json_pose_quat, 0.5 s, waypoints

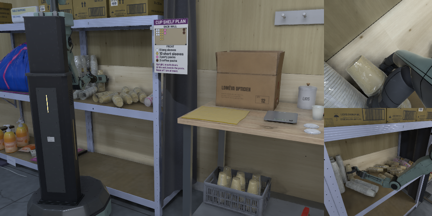R 929 25 957, 90 35 -25, 37 -93 2, 62, tips 19 16 149, 28 96 150, 5 97 150, -16 97 145. Base. Camera -1814 -900 1326, 97 11 -23, 11 -99 -1
{"arm": {"position": [0.929, 0.025, 0.957], "rotation": [0.108, -0.777, -0.155, -0.601], "gripper": 0.062, "thumb": [0.019, 0.016, 0.149], "index": [0.028, 0.096, 0.150], "middle": [0.005, 0.097, 0.150], "ring": [-0.016, 0.097, 0.145]}, "base": [0.000, 0.000, 0.000]}

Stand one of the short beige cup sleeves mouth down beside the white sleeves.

{"arm": {"position": [0.931, 0.027, 0.949], "rotation": [0.112, -0.779, -0.152, -0.598], "gripper": 0.047, "thumb": [0.022, 0.057, 0.139], "index": [0.027, 0.072, 0.146], "middle": [0.005, 0.083, 0.147], "ring": [-0.016, 0.091, 0.145]}}
